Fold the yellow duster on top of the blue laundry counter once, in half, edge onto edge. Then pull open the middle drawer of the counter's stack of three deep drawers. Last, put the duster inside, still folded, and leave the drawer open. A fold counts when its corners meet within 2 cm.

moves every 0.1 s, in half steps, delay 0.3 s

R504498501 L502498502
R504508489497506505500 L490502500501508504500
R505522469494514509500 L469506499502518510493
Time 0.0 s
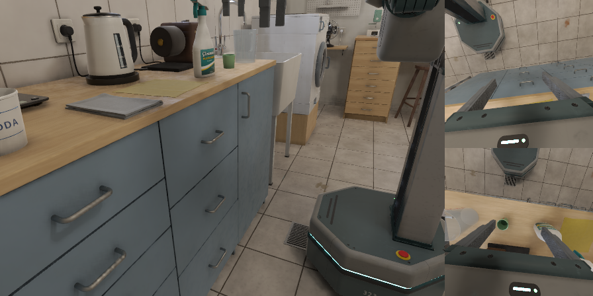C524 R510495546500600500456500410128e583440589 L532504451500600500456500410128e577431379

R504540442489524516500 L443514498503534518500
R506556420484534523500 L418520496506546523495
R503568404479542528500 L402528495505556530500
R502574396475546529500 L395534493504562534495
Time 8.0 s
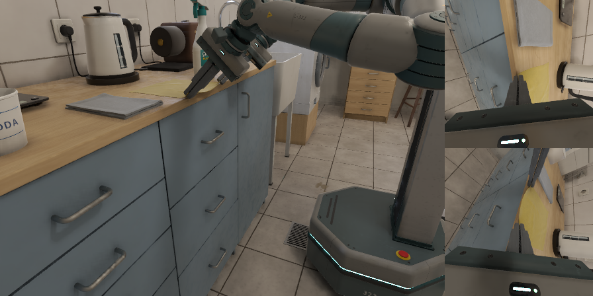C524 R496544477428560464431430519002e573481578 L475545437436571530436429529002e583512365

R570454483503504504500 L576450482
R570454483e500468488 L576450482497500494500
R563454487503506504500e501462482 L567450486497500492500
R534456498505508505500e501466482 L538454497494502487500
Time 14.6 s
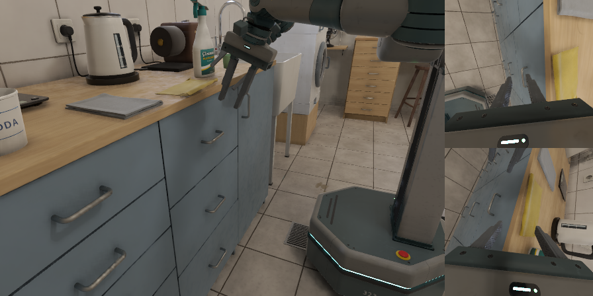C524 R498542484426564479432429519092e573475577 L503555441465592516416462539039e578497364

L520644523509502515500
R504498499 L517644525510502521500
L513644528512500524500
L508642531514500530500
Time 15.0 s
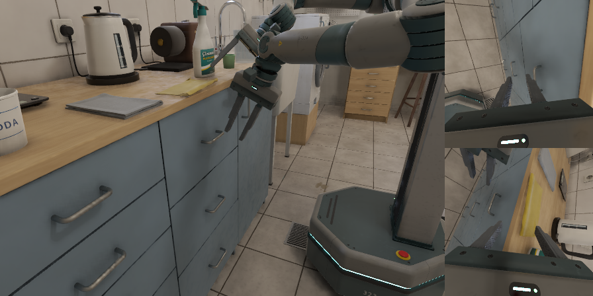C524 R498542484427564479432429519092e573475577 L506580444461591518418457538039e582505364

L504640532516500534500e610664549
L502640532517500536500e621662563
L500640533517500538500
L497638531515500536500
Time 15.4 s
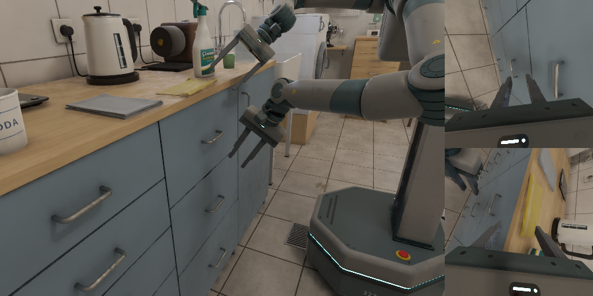C524 R498542484427565479432429519092e573476577 L508604448450583524425444535039e593527367

L487628529514500532500
L476614527511500526500
L469590522508500521500
L471568517507500515500
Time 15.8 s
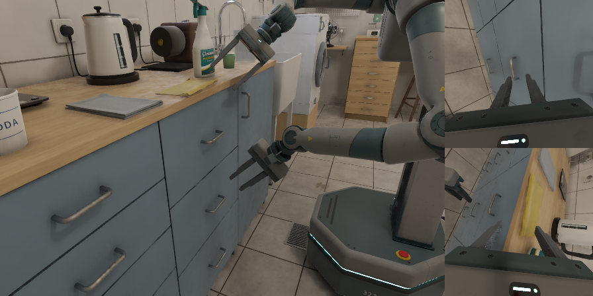C524 R498542484426564479432429519092e573476577 L507627453435569532438428530039e612552378

L481540509
L491518504
hold
hold
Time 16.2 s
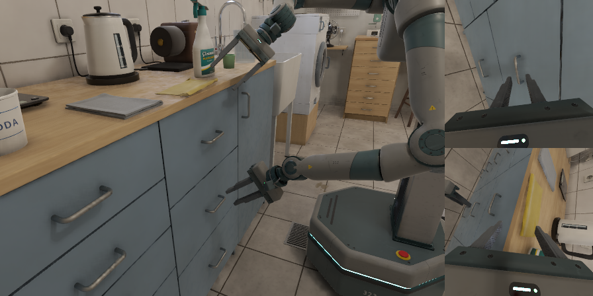C524 R498542484427565479432429519092e573476576 L503642457428559535447419526039e617566391

hold
hold
hold
L498496498
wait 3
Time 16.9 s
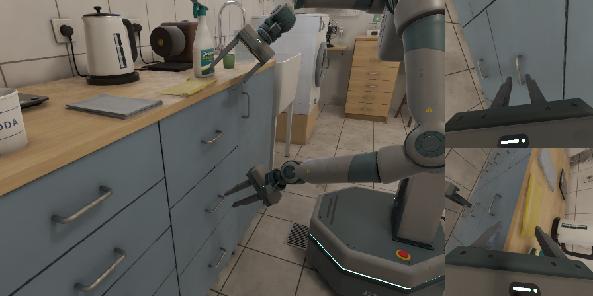C524 R498542484426564479432429519092e573476576 L502644457427559536447419525039e617568393

L485512507500498500497
L468526512500498500494
L450538517
L446542518498500500491
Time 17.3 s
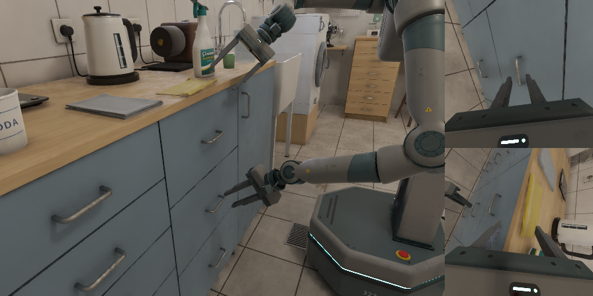C524 R498542484426564479432429519092e573476576 L502644457427559535447419525039e616568393

L448538517
L456532516
L472520511
L487508504500500500500
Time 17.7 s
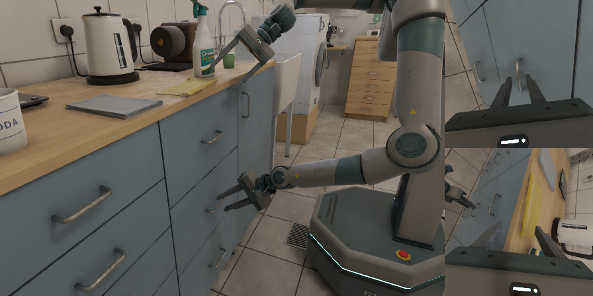C524 R498542484427565479432429519092e573476576 L494650460427559535447419525036e610570398

hold
L500498500500500500470
hold
hold
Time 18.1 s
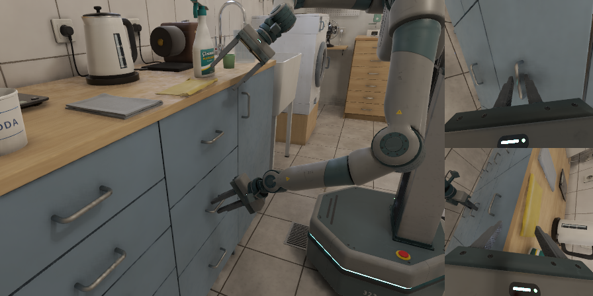C524 R498542484426564479432429519092e573476576 L489654461427559535447419525030e604572403

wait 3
L513498496
L530498486
L555498476
L577498466
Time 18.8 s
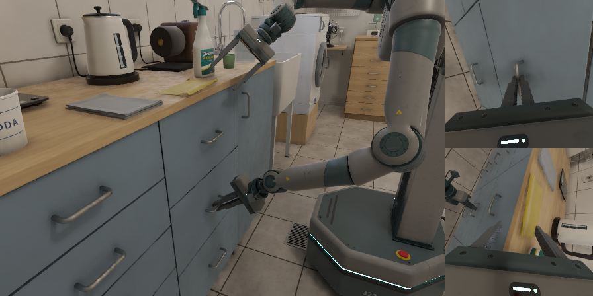C524 R498542484426564479432429519092e573476576 L489654461427559535447419525010e604572403

R504496501 L598498456
L609498450
L616498446
R502498502 L620498446
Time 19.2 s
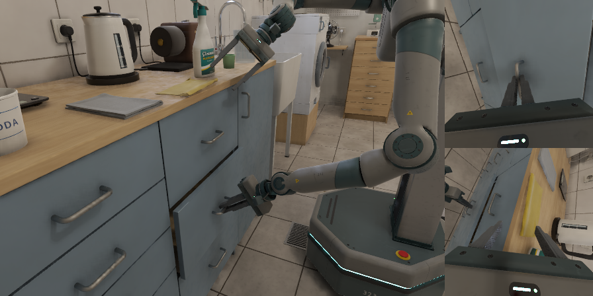C524 R498542484427564479432429519092e573476577 L497654457427558535447419525010e610572400

L622498445
L622498445
L622498445
L622500445
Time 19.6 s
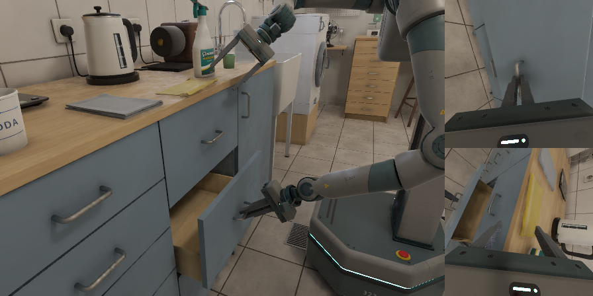C524 R498542484426564479432429519092e573476577 L515654448426558535447419525010e627569394

L622500445
L621500448
L615500451
L604500455
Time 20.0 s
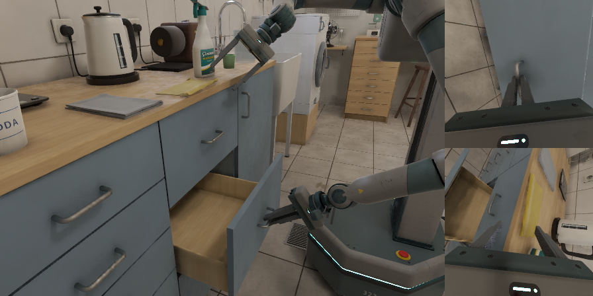C524 R498542484426564479432429519092e573476577 L535654439426558535447419525010e644563389

L585500464
L566500474
L542500486
L526500495
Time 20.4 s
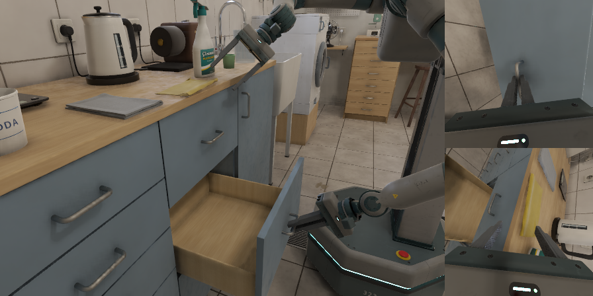C524 R498542484426564479432429519092e573476577 L551654431426558535448419525010e659557387

hold
L507500503
hold
hold
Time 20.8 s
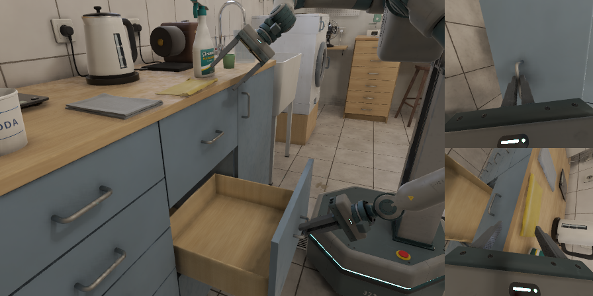C524 R498542484426564479432429519092e573476577 L559654427426558535447419525010e665553387

L502498500500500500500
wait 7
L502498500500500500511
hold
hold
hold
L504494501500500500508
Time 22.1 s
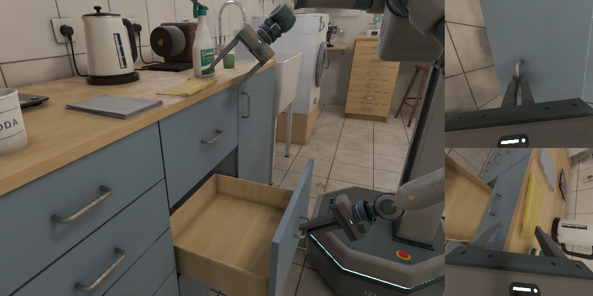C524 R498542484426564479432429519092e573476577 L559654427427558535447419525012e665553387

L521482494500502500500
L540466487498502500511
L547448477497502496500
L538426473497500494500
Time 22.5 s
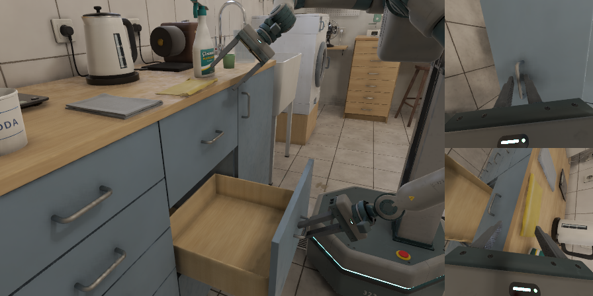C524 R498542484426564479432429519092e573476576 L559654427427558535447419525029e665553387

L520398466494500489500
L506384464493500485500
L499404474494500487500
L498438486
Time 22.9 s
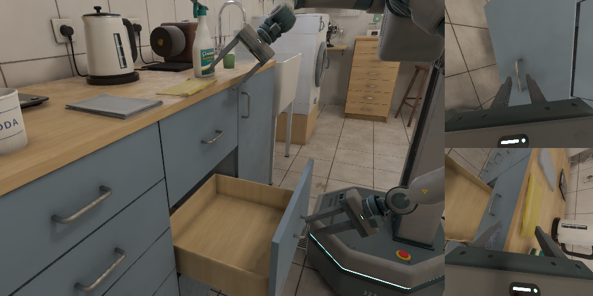C524 R498542484426564479432429519092e573476577 L565648424428560535446420526040e670545382

L499466494499500496500
L499476496
L499476496500500498500
L499478494498500498500
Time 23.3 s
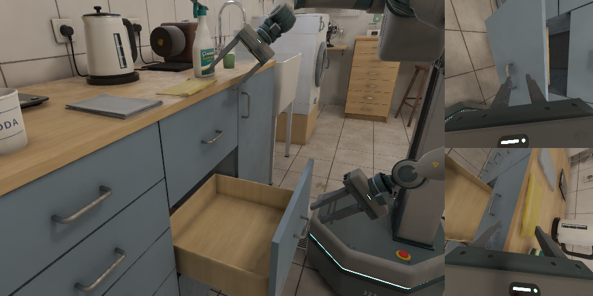C524 R498542484426564479432429519092e573476577 L566631419433567532440426529040e668529371

L496480491495498497500e504490497
L496480491e520502511
L499480494499500496500e534510520
L502478500e532510521
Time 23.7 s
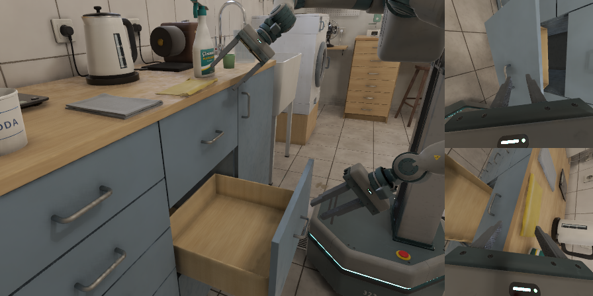C524 R498542484426564479432429519092e573476577 L565627418434568532439427529040e667525368

L500476500500502498500e525508516
L500476498e518504511
L499478496498500498500e516502509
L499478496500500498500e514500508
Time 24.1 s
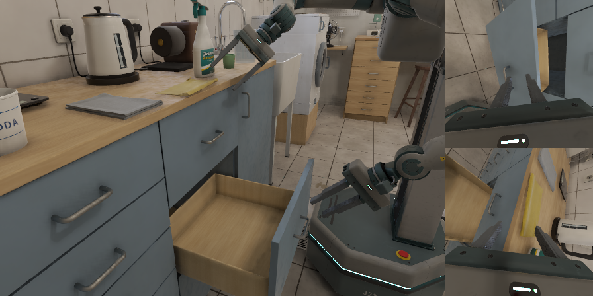C524 R498542484426564479432429519092e573476577 L565624417435570531437428530040e671526371

L499478496499500496500e512502508
L486454490497500492500e507498503
L469420485494500487500e497494494
L442394482491500483500e479514496
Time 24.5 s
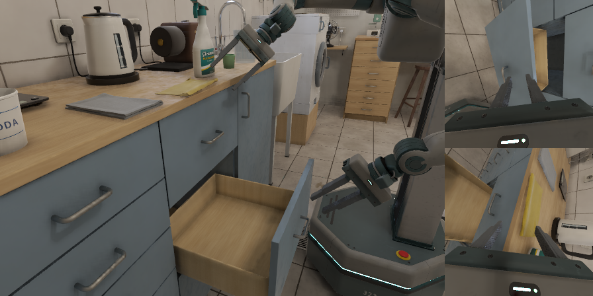C524 R498542484426564479432429519092e573476577 L564621416436571530436429531040e675526373

L422388484491500481503e456552504
L399396490491500483500e421592512
L383404495491502483500e380608511
L372410499491502483500e337576485
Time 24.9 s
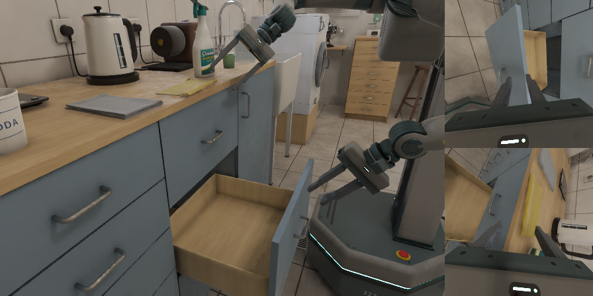C524 R498542484426564479432429519092e573476577 L560611414441575528432434532040e675526373

L366412500491500483500e306526460
L362414501491500483500e293480444
L362414503491500483503
L365410506493500485500
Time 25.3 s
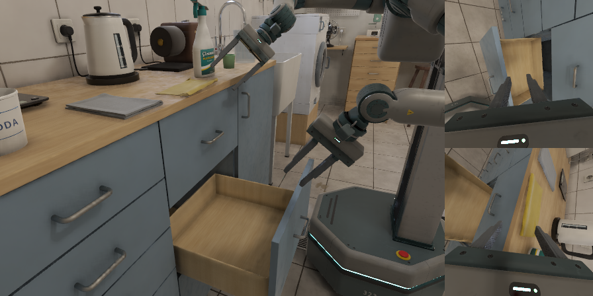C524 R498542484426564479432429519092e573476577 L542594413449582525426443536043e658541374

L374406513494500489500
L386396523
L398386533
L411376545501500504500
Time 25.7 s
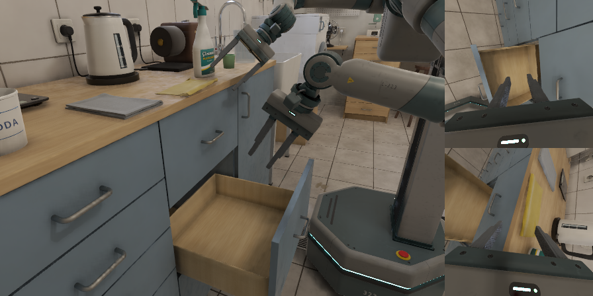C524 R498542484427565479432429519092e573476577 L519581413457588521421452539046e624535365

L422368555503500508504
L434362565506500511500
L439358570507500515500
L441382576509500519500
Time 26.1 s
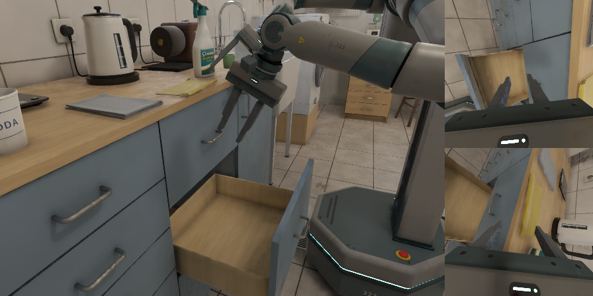C524 R498542484426565479432429519092e573476577 L500563417460589520420455539046e599521362

L439420580510500523500
L442464573512500524500
L449494564510500523500
L465508543509500517500
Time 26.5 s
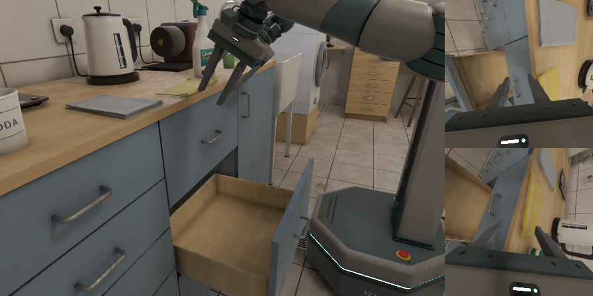C524 R498542484426564479432429519092e573476577 L489541428453586523423448538050e585507363

L482506526
hold
hold
hold
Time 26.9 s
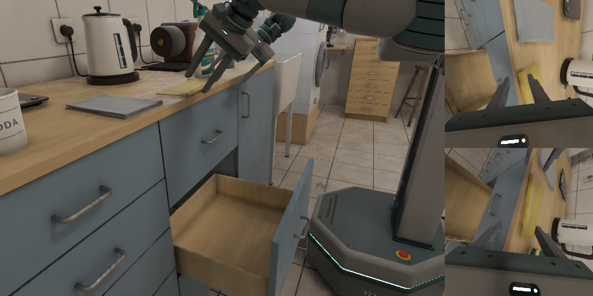C524 R498542484426565479432429519092e573476577 L480538439444578527430438534050e579498364

hold
L502498500
hold
L504498499
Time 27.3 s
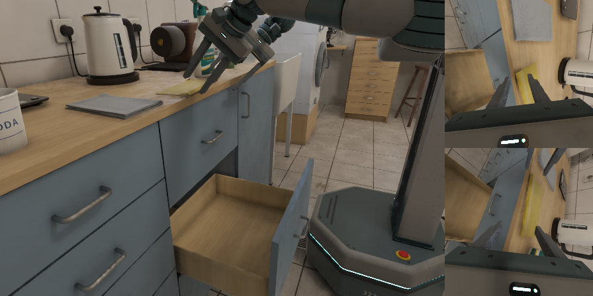C524 R498542484426564479432429519092e573476577 L479538441442577528431436533050e579498364

hold
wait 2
R497512505 L497514505
R489528506 L491530508
R481544509 L486544511
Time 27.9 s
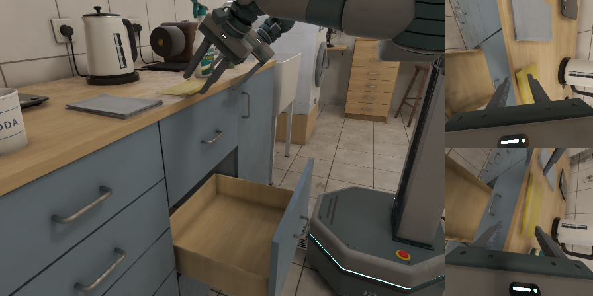C524 R498542484426564479432429519092e573476577 L479539440442577528431436533050e579499364

R479548510 L484548513
R483544509 L486544513
R487536508 L490536510
R493522505 L495522507
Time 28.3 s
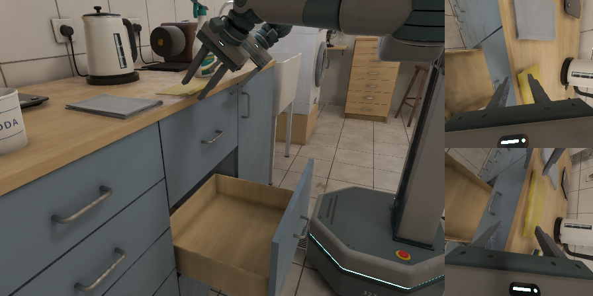C524 R495547485427565479432429519092e573479577 L477544442442577528431436533050e578496364

hold
L502500500
hold
hold
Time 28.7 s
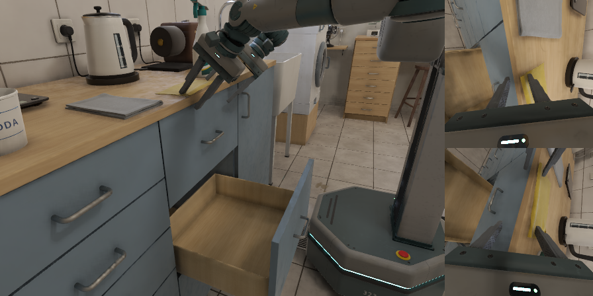C524 R493553486426564479432429519092e572484576 L474550443442577528431436533050e574488365

R517500493 L509500496
R532500486 L517500493e517538493
R547500479 L525500489e526552489
R553500476 L528500487e527552491
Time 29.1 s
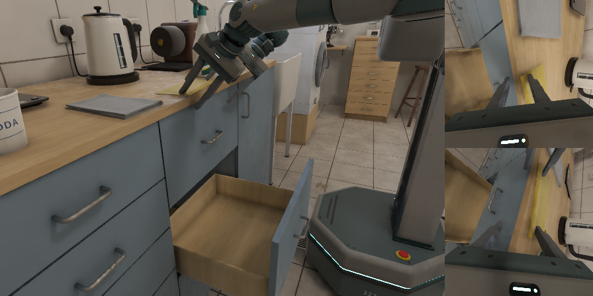C524 R493553486426564479433429519092e572484576 L474550443442576528431435533050e574487365

R555500476 L526500487e525548493
R547498479 L523498490
R525486489 L511492496
R500472498 L502482502
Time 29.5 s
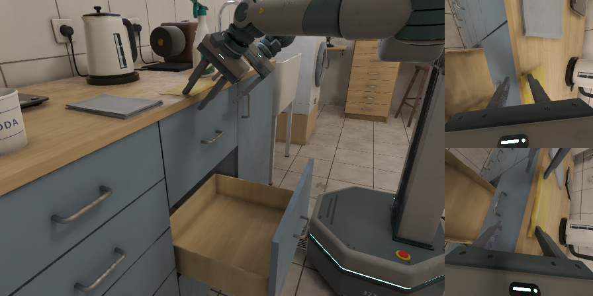C524 R499553483426564479433428519092e572484576 L478550442442576528431435533050e578496364

R479456506 L493474505
R471450509498500498463e500466498 L489470508500500500480
R475456509 L491474508
R485468507 L495480505
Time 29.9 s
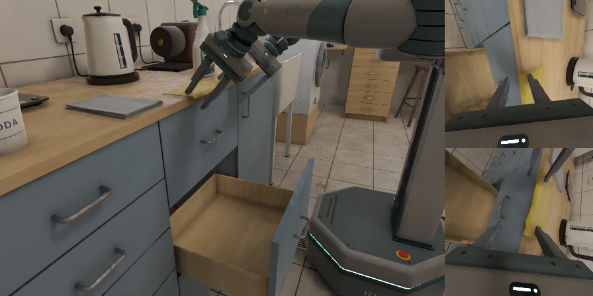C524 R502551481426564479432429519092e572483575 L479549441442577528431436533050e580500363

R492482503
hold
hold
R502496500500500502460 L502496502500500500470
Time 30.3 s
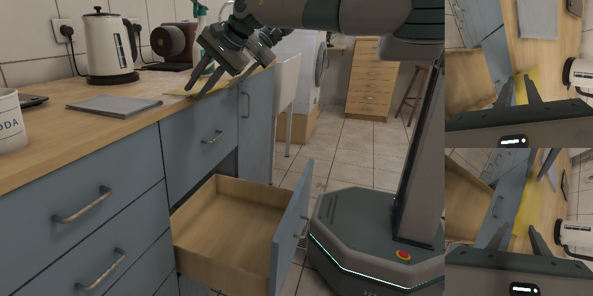C524 R498544482427565478432430520055e572478575 L477545442442577528431436533030e578495364

R504496501500500502460
R504498501500500500460
R502498502500500500479
hold
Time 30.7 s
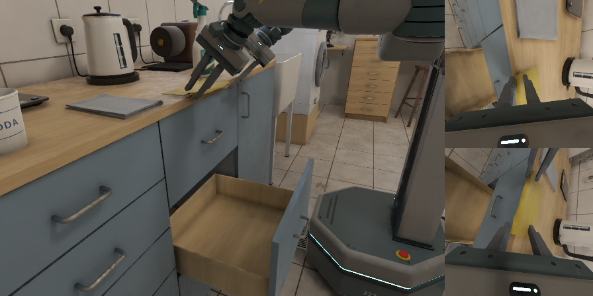C524 R498544482427564479432429520037e573478575 L477545442442577528431436533009e577495364

R497496505 L502498500
hold
hold
R499478504500500500500 L508476499
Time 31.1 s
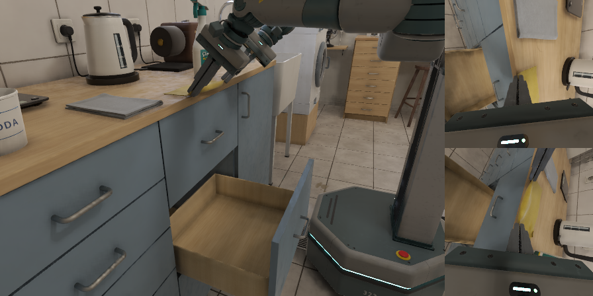C524 R499544482427565478432430520003e573478575 L477545442442577528431436533003e577494364

R501458504499502496500 L512456498498500498500
R504436501497502494500 L515434495497500496500
R513428496497500492500 L517426493497500494500
R519426491496500491500 L523424490497500492500
R522424486496500491500 L526426485494500491500
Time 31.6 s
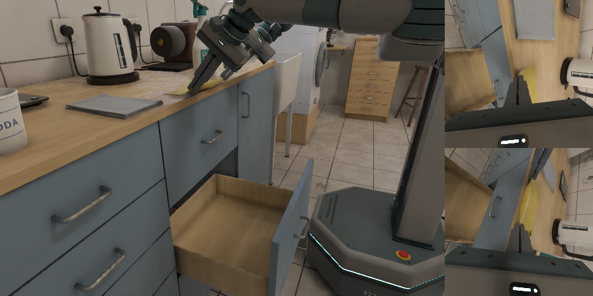C524 R498540482428566478431430520002e573476576 L477541441443577528431436533003e578495364

R527428481494500489500e506452491 L531428480494500489500
R532436476494500487500 L534436476494500489500
R539456471494500487500 L541456470494500489500
R545480466494500489500 L545480466494500489500
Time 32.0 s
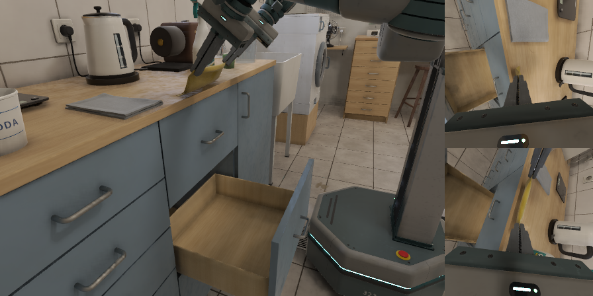C524 R501528481431569477428435522002e573468576 L481529440446580526428440535003e577494364

R550510461496500491500 L550512462494500491500
R552532460497500492500 L550534461496500491500
R548550463497500494500 L548552463497500492500e536574498
R541560468497498496500 L541560466e540564497
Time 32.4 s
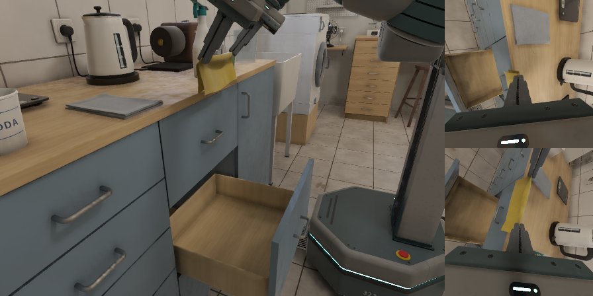C524 R507522476436572475423440524002e574462574 L487523434451584524425445537003e577495364

R530568476497498496500 L530566476497500496500e536558500
R521572484 L521572482497500496500
R512578490 L510576490
R505580495 L503580495
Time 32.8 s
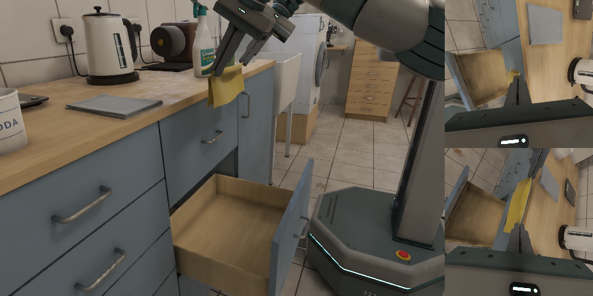C524 R514530470438574473421443525002e573466570 L494531428454586523423449538003e583508364

R502574498 L500574498
R500562498 L500562498
R500540500 L502540500
hold
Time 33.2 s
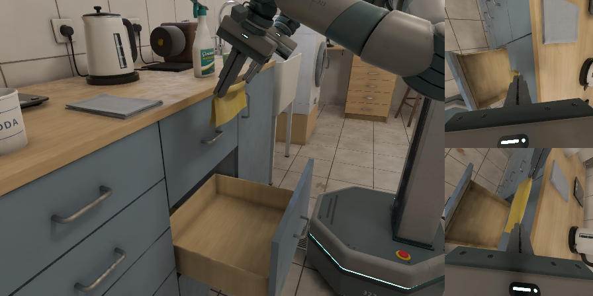C524 R515543468439574473421444525002e572475568 L495544426455587522422450538003e588516364

hold
hold
hold
hold
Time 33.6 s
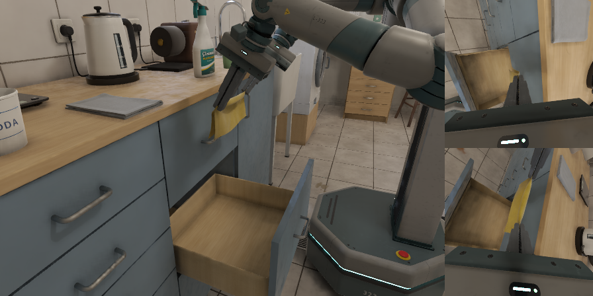C524 R515550467439574473421444525002e572480567 L495551426455587522422450538003e590520364

hold
hold
hold
hold
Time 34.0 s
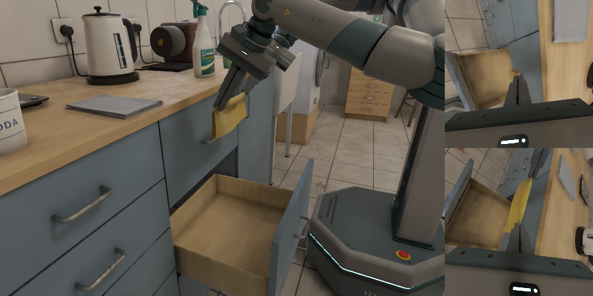C524 R515550467439574473421444525002e572481567 L495551426455587522422450538003e591520364

hold
hold
hold
Le501480492
